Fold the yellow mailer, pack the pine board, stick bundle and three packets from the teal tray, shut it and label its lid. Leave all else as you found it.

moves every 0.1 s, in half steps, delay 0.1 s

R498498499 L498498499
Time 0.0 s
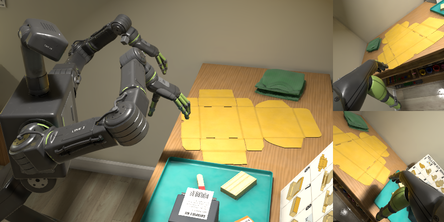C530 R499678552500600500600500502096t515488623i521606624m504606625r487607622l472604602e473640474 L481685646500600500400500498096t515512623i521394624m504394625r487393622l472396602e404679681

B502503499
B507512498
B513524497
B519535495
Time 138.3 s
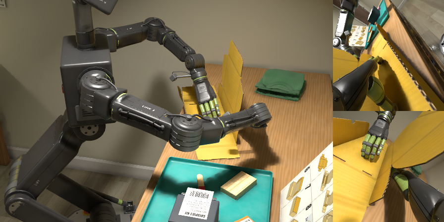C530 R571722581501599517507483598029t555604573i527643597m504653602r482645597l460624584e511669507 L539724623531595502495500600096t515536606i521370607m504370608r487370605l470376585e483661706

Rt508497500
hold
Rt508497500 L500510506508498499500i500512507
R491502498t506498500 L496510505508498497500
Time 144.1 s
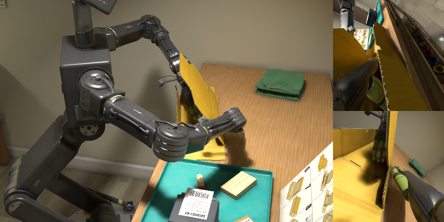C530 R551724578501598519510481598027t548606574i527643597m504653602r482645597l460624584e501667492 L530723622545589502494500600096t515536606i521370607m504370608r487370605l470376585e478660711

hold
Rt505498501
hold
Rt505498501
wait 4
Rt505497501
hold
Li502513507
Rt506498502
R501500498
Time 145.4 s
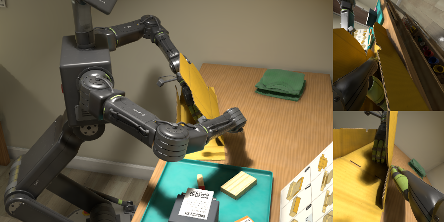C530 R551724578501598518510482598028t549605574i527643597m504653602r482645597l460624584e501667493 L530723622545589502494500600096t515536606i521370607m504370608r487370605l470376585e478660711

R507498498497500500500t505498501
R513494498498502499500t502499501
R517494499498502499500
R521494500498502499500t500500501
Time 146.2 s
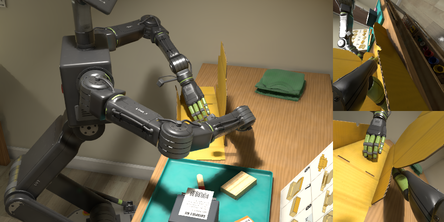C530 R561722578501598517512483598028t549605575i527643597m504653602r482645597l460624584e505667497 L530723622545589502494500600096t515536606i521371607m504370608r487370605l470376585e479660711

R531508501
R527510499t501500500 Li501512507
R524512500t502500500
R518512500t503500500
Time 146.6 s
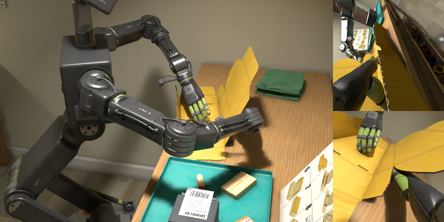C530 R567725577502598517512483598029t552605575i527643597m504653602r482645597l460624584e508670502 L530723622545589502494500600096t515536606i521371607m504370608r487370605l470376585e479660711

R513510500t503499500
R511510499 Li502512507
R510508501t501500500
R504504501
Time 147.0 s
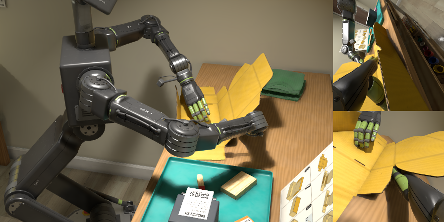C530 R570728578502598517511483598029t555604575i527643597m504653602r482645597l460624584e509671505 L530723622545589502494500600096t515536606i521371607m504370608r487370605l470376585e479660711

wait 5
R500498500
hold
R500500500
hold
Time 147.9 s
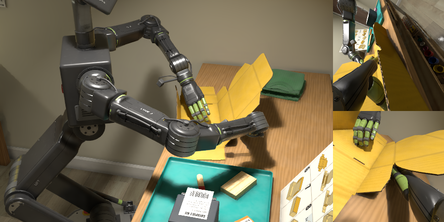C530 R571728577502598517512483598029t555604575i527643597m504653602r482645597l460624584e509672505 L530723622545589502494500600096t515536606i521371607m504370608r487370605l470376585e479660711

hold
R499498489 Li502511507
R498496477500498500500e496492489
R499498470
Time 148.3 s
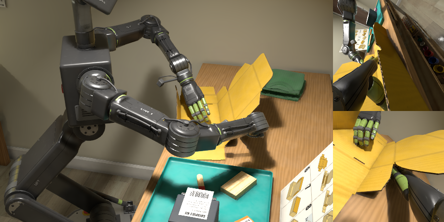C530 R571728575502598517511483598029t555604575i527643597m504653602r482645597l460624584e508671503 L530723622545589502494500600096t515536606i521370607m504370608r487370605l470376585e478660711

R499498470500496500500
R502498467
R500498466500498500500
R499496465500498500500 Li503512507
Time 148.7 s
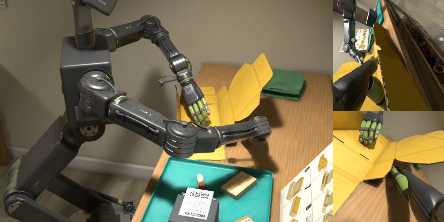C530 R571728569501598517509483598029t555604575i527643597m504653602r482645597l460624584e507671501 L530723622545589502494500600096t515536606i521370607m504370608r487370605l470376585e478660711

R499496462500496500500 Li503512507
R500498460500496500500 Li503512508
R498498459500496500500
R497496455500496500500
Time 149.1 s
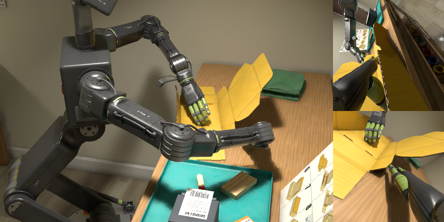C530 R571728559501598518506482598029t555604575i527643597m504653602r482645597l460624584e505672498 L531723622545589502494500600096t515536606i521370607m504370608r487370605l470376585e478660711

R492496451500494500500e489492485
R478496455499494502500
R463496466499494502500
R448496484 Li502512507
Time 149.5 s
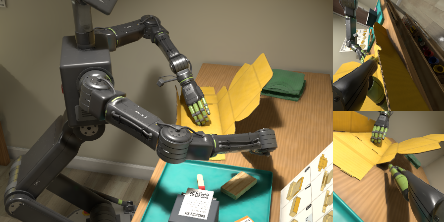C530 R566727549500598518502482598029t555604575i527643597m504653602r482645597l460624584e501670493 L531723622545589502494500600096t515536606i521370608m504370608r487370605l470376585e478660711

R439490497
R438478502500500500500
R441464504i500501499
R443464517500504500500
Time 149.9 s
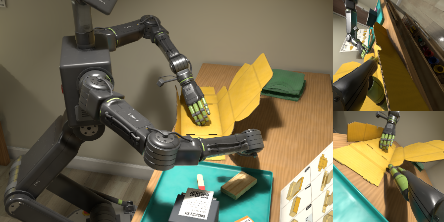C530 R554724549500599517502483598029t555604575i526643598m504653602r482645597l460624584e491667483 L531723622545589502494500600096t515536606i521371608m504370608r487370605l470376585e478660711

R445470530500508500500 Li502512506
R454476532499516502500i502501498
R461480533497526500500
R465482531496530502500
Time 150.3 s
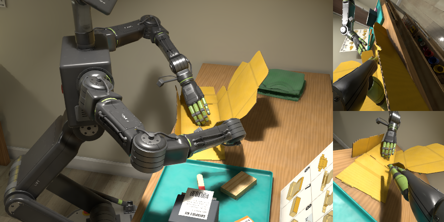C530 R544718554502599516512484598029t555604575i526643598m504653602r482645597l460624584e483664478 L531723622545589502494500600096t515536606i521371607m504370608r487370605l470376585e479660711

R468484531496530502500i501502498 Li502511507
R471486531496530502500i500502497m501502498e487482491
R475488529496528502500
R480490530496526502500m502502497
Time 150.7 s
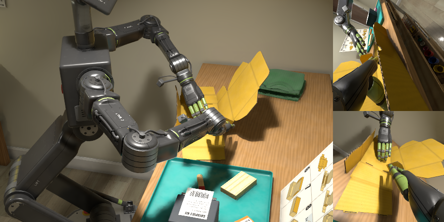C530 R537715560504599511534488593028t555604575i527642599m503652603r482645597l460624584e480661476 L530723622545589503494500600096t515536606i521371607m504370608r487370605l470376585e479660711

R482494530496524502500
R486494528499522502500m502502498
R489496525499520502500m501501499
R492498522496518502500m501501499
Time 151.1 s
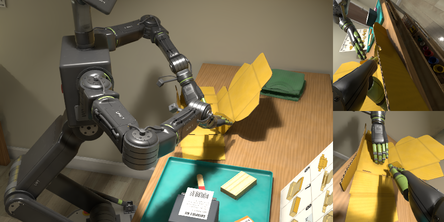C530 R533714566505600508552491585028t555604575i527641600m505654602r482645597l460624584e482660477 L530723622545589503494500600096t515536606i521371607m504370608r487370605l470376585e479660711

R493500523499518502500m501501499
R496502523500516500500
R497502521500514500500m500501499
R497502521500514500500
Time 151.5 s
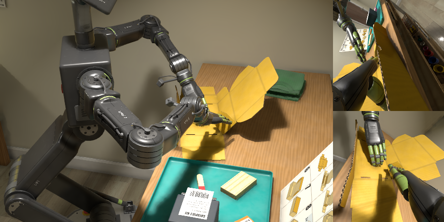C530 R532714570505600507562491578029t555604575i527641600m505654601r482645597l460624584e485661479 L530723622545589503494500600096t515536606i521370607m504370608r487370605l470376585e479660711

R499502520500514500500
R500500513e513496509
hold
Rm500499500 Li503511508
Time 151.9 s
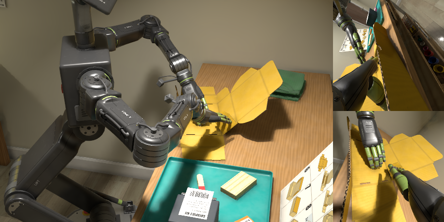C530 R532715574506600507568491573029t555604575i527641600m505654601r482645597l460624584e488661481 L530723622545589503494500600096t515536606i521370607m504370608r487370605l470376585e478660711

hold
Rm500499501
Li503512507
R502502504499502502500m500499502
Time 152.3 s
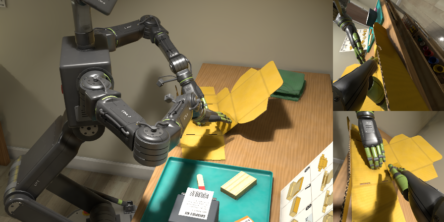C530 R532715574506600507567491573028t555604575i527641600m504654601r482645597l460624584e488661481 L530723622545589503494500600096t515536606i521370608m504370608r487370605l470376585e478660711

R501502508500506500500
R502502513500508500500m500499501
R503502515499510502500
R504502517499510502500
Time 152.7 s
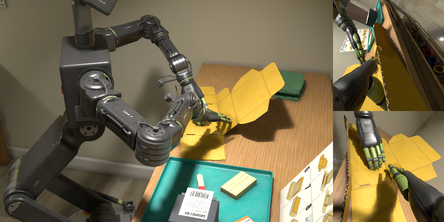C530 R533715575506600507571491570028t555604575i527641600m504653602r482645597l460624584e491662483 L530723622545589503494500600096t515536606i521371608m504370608r487370605l470376585e478660711

R503502515500508500500 Li503511506
R501500508498506499500
R499500504
R499500502500500500500
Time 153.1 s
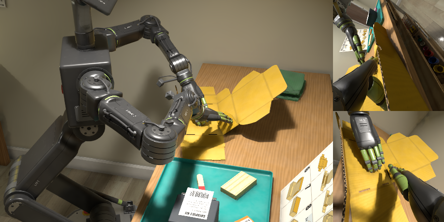C530 R533716578506600506575491566028t555604575i527641600m504652603r482645597l460624584e493663485 L530723622545589503494500600096t515536606i521370607m504370608r487370605l470376585e479660711

hold
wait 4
R502498501
hold
hold
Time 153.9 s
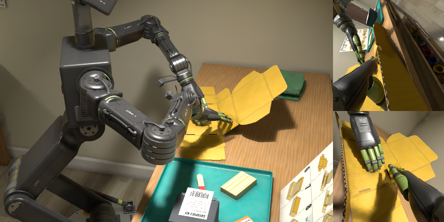C530 R533716578506600506575491566028t555604575i527641600m504652603r482645597l460624584e493663485 L530723622545589503494500600096t515536606i521370607m504370608r487370605l470376585e479660711

hold
hold
hold
Rm501501500
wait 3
Rm500501499
